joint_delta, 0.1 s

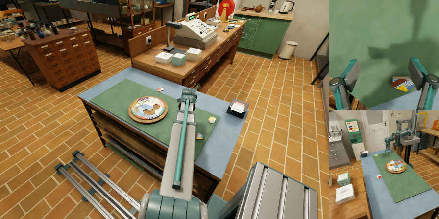R joints 65 91 51 52 0 -91 -37, 288 -510 875, 1 0 -100, -47 -88 -1, 80. Torso joints 605. Base. Camera 4 103 1601, 43 -60 -68, -81 -59 0

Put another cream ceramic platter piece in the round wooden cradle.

R567498485485495503488500 B500500500
